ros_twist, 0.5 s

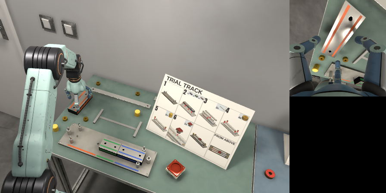R 537 202 55, 0 0 -100, -6 -100 0, 97, tips 0 -57 147, 49 29 146, -49 28 147. Base. Camera -196 -371 1011, 67 20 -71, 34 -94 6

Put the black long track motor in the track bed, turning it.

twist: {linear: {x: 0.000, y: 0.000, z: -0.044}, angular: {x: 0.00, y: 0.00, z: -0.02}}
gripper: {position: 0.098}
thumb: {thumb_x: 0.000, thumb_y: 0.000, thumb_z: 0.000}
index: {index_x: 0.000, index_y: 0.000, index_z: 0.000}
middle: {middle_x: 0.000, middle_y: 0.000, middle_z: 0.000}
cmd_vel: {linear: {x: 0.000, y: 0.000}, angular: {z: 0.000}}
